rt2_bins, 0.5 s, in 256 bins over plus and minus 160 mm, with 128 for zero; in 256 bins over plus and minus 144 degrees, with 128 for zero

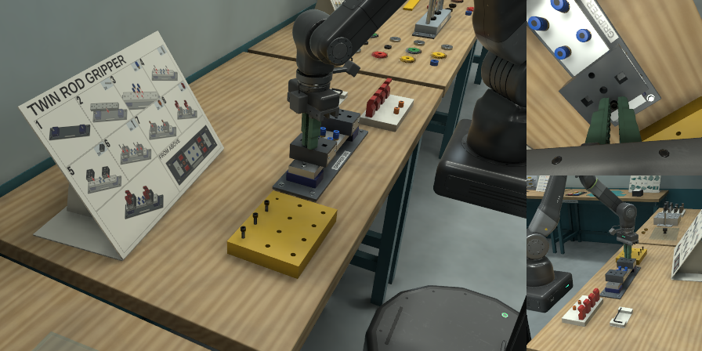R 410 273 94, 0 0 -100, -86 51 0, 8. Base. Camera 53 1173 616, 39 -75 -53, -88 -47 1

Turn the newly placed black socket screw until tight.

0 129 128 128 128 128 130 201 128 128 128
